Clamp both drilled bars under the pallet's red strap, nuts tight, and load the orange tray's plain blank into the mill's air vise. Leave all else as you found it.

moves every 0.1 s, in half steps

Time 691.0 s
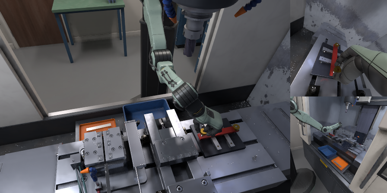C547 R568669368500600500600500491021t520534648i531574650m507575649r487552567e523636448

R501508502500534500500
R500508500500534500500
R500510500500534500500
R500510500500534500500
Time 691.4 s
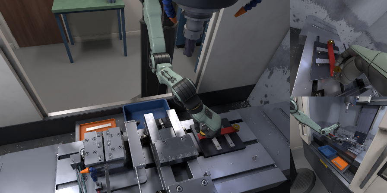C547 R568671368500600500594500465021t520534648i531574650m507575649r487552567e523644454

R500510500500534500500
R500508500498536501500
R500506500498536501500
R500504500500534500500
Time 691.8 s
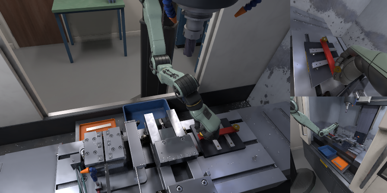C547 R568673368500600500578500438022t520534648i531574650m507575649r487552567e525651460

R500502500500534500500
R500502500500534500500
R500502500500534500500
R500502500499534503500
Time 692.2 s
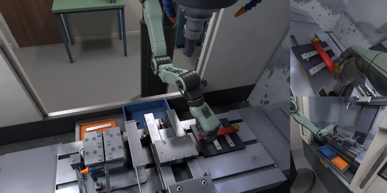C547 R568673368501600500559500419022t519534648i531573650m507575649r487552567e527655464

R500502500499534503500
R499502498500534500500
R499502498500534500500
R500502500501530502500
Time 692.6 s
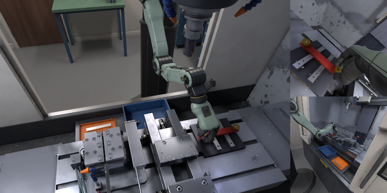C547 R568673368501600500536500407022t519534648i531573650m507575649r487552567e530657467

R498502501501526502500
R500500500500526500500
R500500500500524500500
R498502501498514501500
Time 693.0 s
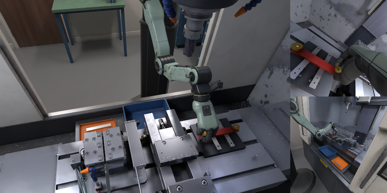C547 R568673368501600500516500401022t519534648i531574650m507575649r487552567e533657468

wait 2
Rt500507499i500496499m500496499
Rt500502500i500499500m500499500
Rt500499500i500501500m500501500
hold
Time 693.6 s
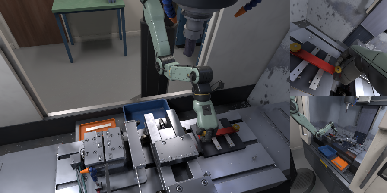C547 R568673368500600499514499401024t519533648i531575650m508577650r487552567e533657469

Rt500499500i499501500m500501500
Rt500499500m500501500
Rt500497500i500503500m500503500
Rt500493500i500509499m500507500r500499504
Rt500493500i500514499m500508500r500498506
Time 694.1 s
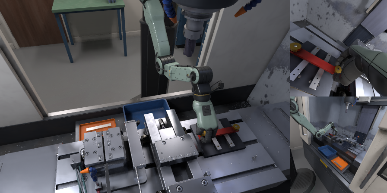C547 R568674368500600499514499401031t519529648i531579650m508581650r487551568e533657469

Ri500509499r500499506
Rt500499500i500503500r500499507
Rr500499506
Rt500501501r500499505
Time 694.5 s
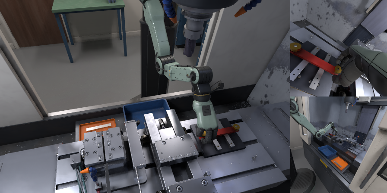C547 R568674368500600499514499401043t519525648i531588650m508586650r487549577e533657469

Ri500499500m501501500
hold
hold
R500500493
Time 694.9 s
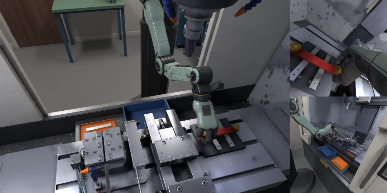C547 R568674368500600499515499401042t519526649i531587650m509587650r487549579e533657469

R503500486
R503498483
R504498485
R519498485500500500500
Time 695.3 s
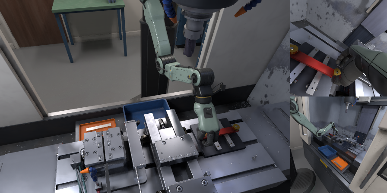C547 R569674365500600500514500401047t518521649i531587650m509587650r487549579e534655467

R532500480
R529500468t502508499
R512500458t502511498
R489500459t500512498
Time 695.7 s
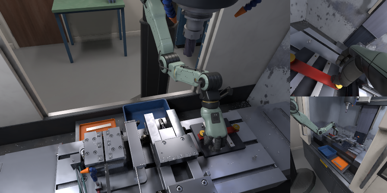C547 R574674359500600500515500401045t522522649i531587650m509587650r487549579e537649462

R467500469t497509498
R456500489
R457500512t496500500
R473502531t497497501
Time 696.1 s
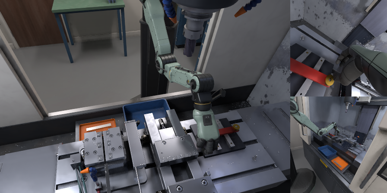C547 R565673357500600500514500401033t519534647i531587650m509587650r487549579e533650461

R491502540t498494501
R513504540t500490502
R533502531t503489502
R546502514t506491502
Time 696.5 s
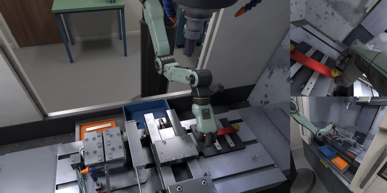C547 R568674364500600500515500401046t511522648i531587650m509587650r487549579e533655466

R549500493t510497501
R537500472t510504501
R515500458t507508500
R486500459t503508500
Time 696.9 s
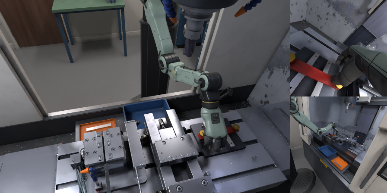C547 R574674359500600500515500401047t523521649i531587650m509587650r487549579e537650462

R467498469t500506499
R459498490t495504499
R456500511t493500500
R467504530t490495501
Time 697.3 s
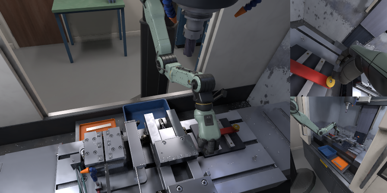C547 R567673356500600500514499401032t527536647i531587650m509587650r487549579e533649461

R483506543t490490501
R509506545t493485502
R531504534t499484502
R546502514t504488502
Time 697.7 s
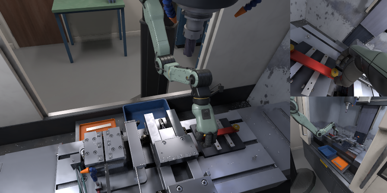C547 R568674364500600500514499401047t511521648i531587650m509587650r487549579e533655466

R549502493t507495501
R534500472t508502501
R513498459t506507500
R487498460t503510499
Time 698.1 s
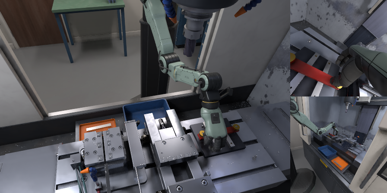C547 R574674358500600500515500401051t523517650i531587650m509587650r487549579e537650462

R467500469t500510499
R455500487t495509499
R452500508500500500500t492505499
R464504529t489498500
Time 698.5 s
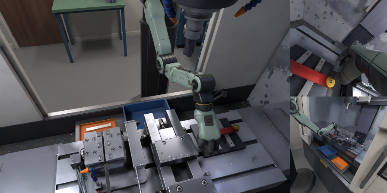C547 R566674357500600500514500401032t524536647i531587650m509587650r487549579e533649461

R483506543t490491501
R509506545t494488502
R531504534t499487502
R546502514t504490502
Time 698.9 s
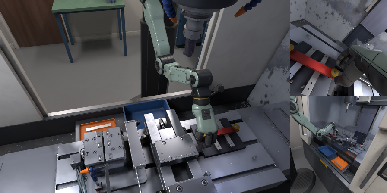C547 R568674364500600500514500401046t510522648i531587650m509587650r487549579e533655466

R549502493t508495501
R534500472t510502501
R513500459t508508500
R489500459t504511500
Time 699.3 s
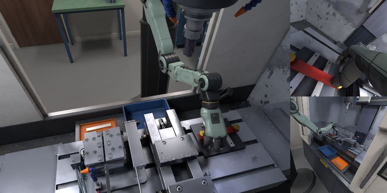C547 R574675359500600501514501401052t522516649i531587650m509587650r487549579e537650462

R467500467t500512499
R455498487t496510499
R454500510t492505499
R466504531t491498500
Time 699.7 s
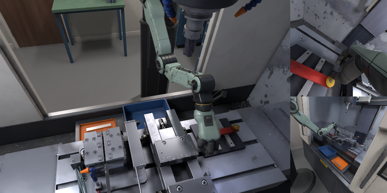C547 R566674357500600500514500401032t522536647i531587650m509587650r487549579e533649461

R483504543t493492501
R511504544t496489502
R529504536t499487502
R528502527t505489502
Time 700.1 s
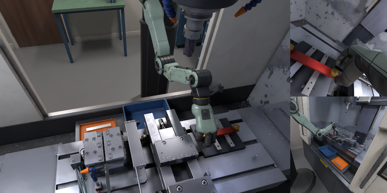C547 R567674364500600500514500401044t512524648i531587650m509587650r487549579e533655466

R516498520t509495501
R504496517t507499500
R496496515t502503500
R494498509t500504500
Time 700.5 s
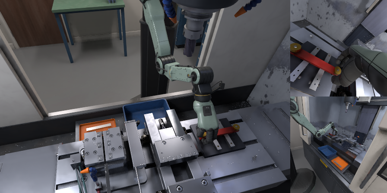C547 R568674368500600500514500401045t520523649i531587650m509587650r487549579e533657468

hold
R500500500
hold
hold
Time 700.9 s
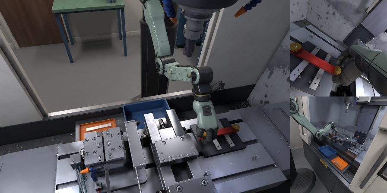C547 R568674368500600500514500401043t520525649i531587650m509587650r487549579e533657468

R500500493
R501502487
R501504484
R506506484500498500500
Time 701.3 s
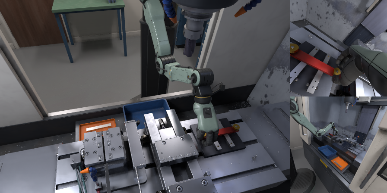C547 R568674365500600500514500401045t519523649i531587650m509587650r487549579e533656467

R523502487500486500500
R537502487500472500500t501505499
R537500477497466499500t501507499
R526500467497466499500t501510498
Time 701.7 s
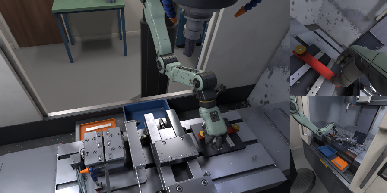C547 R576675362499600500534500406047t522520649i531587650m509587650r487549579e534652464

R506500467499466498500t498510498
R488500469499466498500t497508499
R475500481499466498500t496503500
R471500496499466498500t496499500
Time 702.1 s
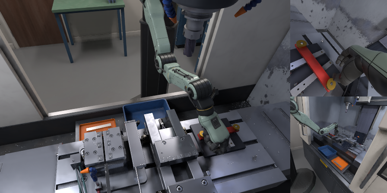C547 R574675356499600500555500416036t521532647i531587650m509587650r487549579e531646457

R474500498499466498500t497497501
R482500495502466499500t498495501
R482500510502466499500t500496501
R480500531500466500500t501497500
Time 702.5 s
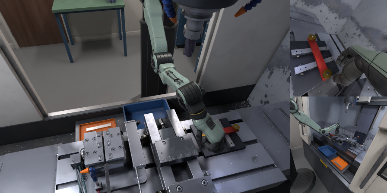C547 R569675358500600500577500436040t518527648i531587650m509587650r487549579e526643454

R487500552500466500500t502498500
R499498562500468500500
R502500542502470499500
R503502515502472499500
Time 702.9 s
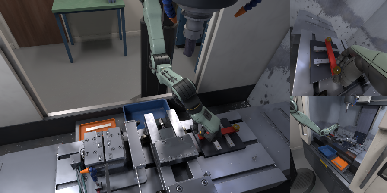C547 R568675368500600499589499454042t519526648i531587650m509587650r487549579e524647457

R500500500503468501500
R499498498503464501500
R500498500502462499500
R500498500500462500500
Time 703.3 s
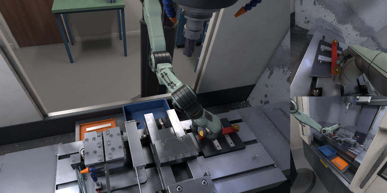C547 R568675368500600500599500483042t520526648i531587650m509587650r487549579e523639451

R498498501500464500500
R497498499500464500500
R497498499500464500500
R499498498500464500500
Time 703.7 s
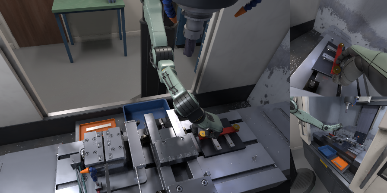C547 R568674368500600500600500508042t520526648i531587650m509587650r487549579e524628444

R500498500500468500500
R500498500500476500500
R498498501500486500500
R500498500
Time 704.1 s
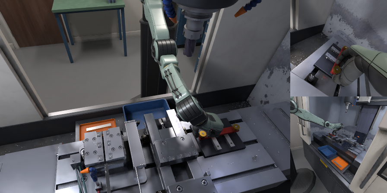C547 R568674368500600500596500527042t520526648i531587650m509587650r487549579e525616439

R500500500
hold
Rt500501500m500498500
Rt500504500i500496500m500495500
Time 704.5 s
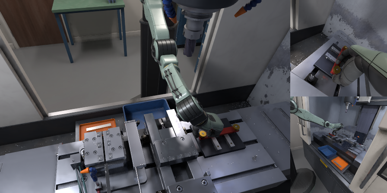C547 R568674368500600500596500527041t520526648i531587650m509586650r487549579e525615439

hold
Rt500504500i500496500m500495500
Rt500503500i500496500m500495500
Rt500503500i500496500m500495500
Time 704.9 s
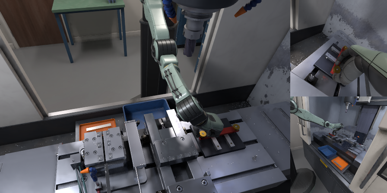C547 R568674368500600500596500527030t520531648i531581650m509579650r487549579e525616439

Rt500503500i500496500m500495500
Rt500503500i500496500m500495500
Rt500504500i500496500m500495500
Rt500499500i500496500m499500500
Rt500505499i500499500m499497499
Rt501517495i499494498m499491496r500500498
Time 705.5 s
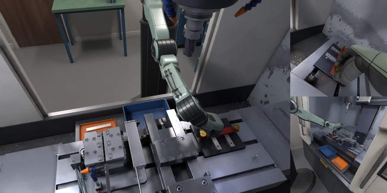C547 R568674368500600500596500527024t520533649i531576650m508575650r487549579e525616439

Rt502524493i499491497m500488495r500500496
Ri499490497
Rr500500497
R500498500500502500500i498490497r500500497
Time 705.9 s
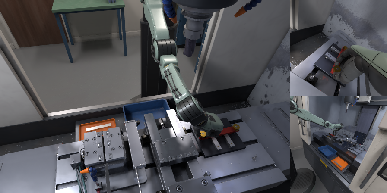C547 R568674368500600500596500527020t520535648i531575650m508574650r487549575e525616439

R500500500500512500500r500500497
R499500503500522500500r500501497
R499500503500530500500t502523492i498489496m499488495r500501497
R498500501500534500500t503527491i498488496m499486494r500501497
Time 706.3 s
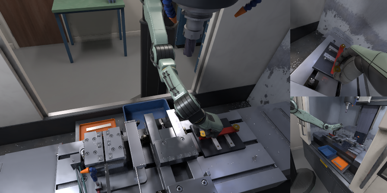C547 R568674368500600500599500512020t519535648i531575649m508574650r487550571e524626443

R498500501500536500500t504530489i498487495m499485493r500501497
R499500503500538500500t504531489i498486495m499484493
R501500502500538500500r500501498
R501500502500536500500
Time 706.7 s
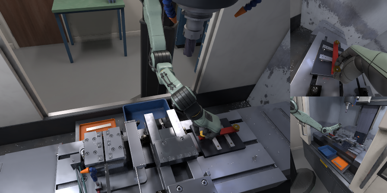C547 R568674368500600500599500487019t519536648i531575649m508574650r487551568e523638450

R501500502500538500500
R501500502500538500500
R500500500500538500500
R500500500500538500500
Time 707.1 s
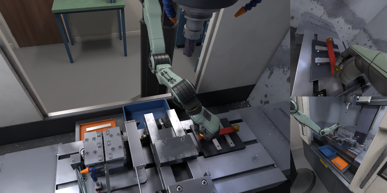C547 R568674368500600500589500455019t519536648i531575649m508574650r487551567e523647456

R501500502500536500500
R501500502500536500500
R500500500500538500500
R501500502500538500500
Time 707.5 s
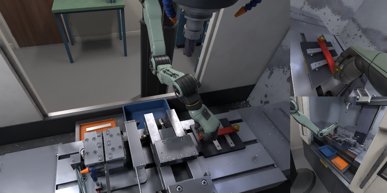C547 R568674368501600500573500431019t519536648i531575649m508574650r487551567e525652461

R501500502498532501500
hold
hold
R500500500501516502500t504526491i497488496m499487494r499501500
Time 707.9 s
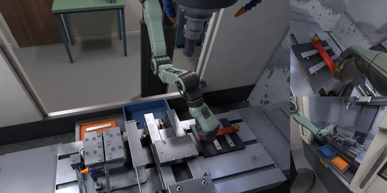C547 R568674368500600499562499422019t519536648i531575649m508574650r487551567e526655464

R500500500501532502500t504521493i498490497m499489495
R500500500500538500500
R500500500500538500500t503525491i498488496m500488495
R501500502500538500500t503528490i497487495m500486494
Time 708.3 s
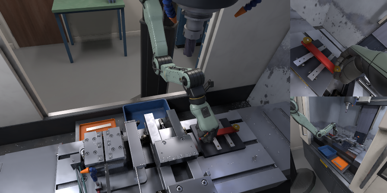C547 R568674368500600500539500408020t520536648i531575649m508574649r486552567e529657467

R502500499500538500500t504531489i497485495m500485494
R502500499500538500500
R500500500498534501500t504531488
R500500500499520503500
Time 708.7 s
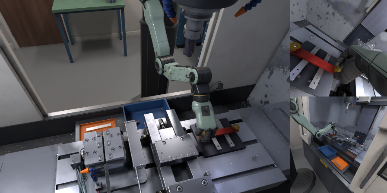C547 R568674368501600500514500401020t520536648i530575649m509574650r486552567e533657469

hold
R502500499t503528490i498487496m499486494
R502500499500500500500t503523492i498489496m499488495
Rt503526491i498487496m499487494
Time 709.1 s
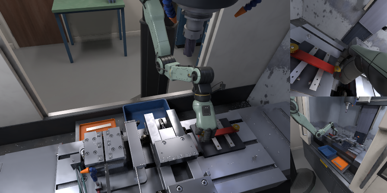C547 R568674368500600500509500400020t520536648i530575649m509574650r486552567e534657469

R500500500500502500500t504531488i498485495m499485493
R500500500500516500500
R500500500500532500500
R502500499500538500500
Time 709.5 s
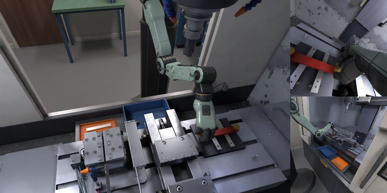C547 R568674368500600500496500400019t520536648i531575649m508574650r486552567e535657469

R502500499500538500500
R502500499500538500500
R502500499501538502500
R502500499501538502500
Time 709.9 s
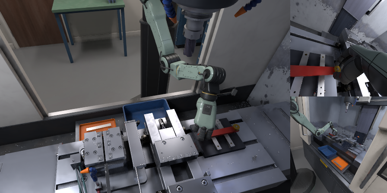C547 R568674368500600500471500404019t519536648i531575649m508574650r486552567e540654468

R500500500500536500500
R500500500500522500500
hold
Rt505528490i498487496m499486494
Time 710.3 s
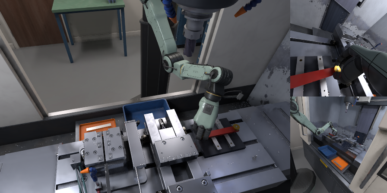C547 R568674368500600500452500412019t519536648i531575649m508574650r486552567e543652467

Rt505531488i497486495m499485493
R500500500500504500500
R500500500500518500500
R500500500500532500500
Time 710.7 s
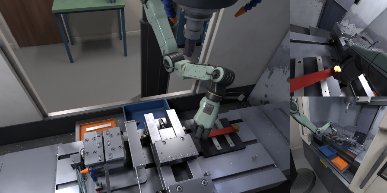C547 R568674368500600500447500415019t519536648i530575649m508574650r486552567e544651467

R500500500500538500500t505528490i498487495m499486494
R500500500500538500500t505530489i498486495
R499500498500538500500t505528490i498487495
R499500498501538502500t505525492i498488496m499488495
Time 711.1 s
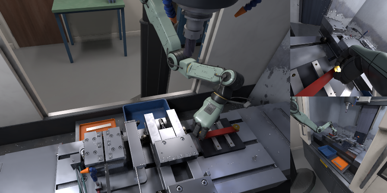C547 R568674368500600499423500436020t519536648i530575649m508574650r486552567e548645463

R499500498501538502500t505523493i498490497
R500500500500536500500t505527491i498488496m499487495
R500500500500522500500t505522493i498490497m500489496
Rt505525492i498488496m500488495
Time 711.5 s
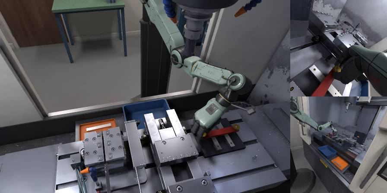C547 R568674368500600500411499453020t519535648i530575649m508574650r486552567e552637459

Rt506528490i498487496m500486494
Rt506531488i498485495m499484493
R499500498500502500500
R499500498500514500500
R497500499500528500500m500485493
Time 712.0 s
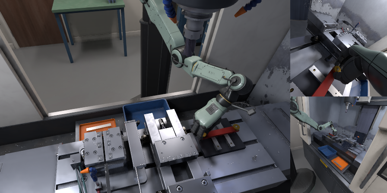C547 R568674368499600500410499457019t519536648i531574649m507574650r486552567e552635458

R499500498502534499500
R499500498502532499500
R500500500499518498500
R500500500500506500500
